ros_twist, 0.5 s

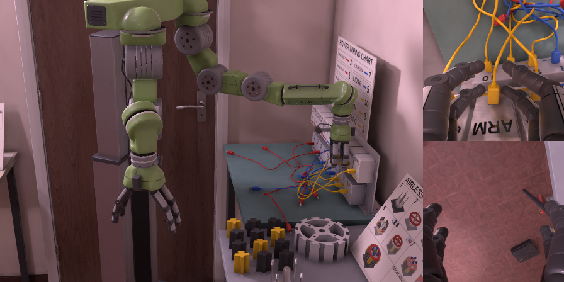R 297 -618 265, 0 0 -100, 100 7 0, 126, tips 18 -74 147, 18 74 147, -18 74 147, -18 -74 147. L 649 172 153, 2 0 -100, -26 96 0, 21, tips 19 18 147, 18 -19 147, -18 -18 147, -18 18 147. Base. Camera 847 -1629 918, -33 87 -37, 93 36 1

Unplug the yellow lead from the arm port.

right_twist: {linear: {x: 0.000, y: 0.000, z: 0.000}, angular: {x: 0.00, y: 0.00, z: 0.00}}
right_gripper: {position: 0.126}
right_thumb: {thumb_x: 0.000, thumb_y: 0.000, thumb_z: 0.000}
right_index: {index_x: 0.000, index_y: 0.000, index_z: 0.000}
right_middle: {middle_x: 0.000, middle_y: 0.000, middle_z: 0.000}
right_ring: {ring_x: 0.000, ring_y: 0.000, ring_z: 0.000}
left_twist: {linear: {x: -0.001, y: 0.001, z: 0.000}, angular: {x: 0.00, y: 0.00, z: 0.00}}
left_gripper: {position: 0.009}
left_thumb: {thumb_x: 0.000, thumb_y: -0.012, thumb_z: 0.000}
left_index: {index_x: 0.000, index_y: 0.013, index_z: 0.000}
left_middle: {middle_x: 0.000, middle_y: 0.009, middle_z: 0.000}
left_ring: {ring_x: 0.000, ring_y: -0.011, ring_z: 0.000}
cmd_vel: {linear: {x: 0.000, y: 0.000}, angular: {z: 0.000}}
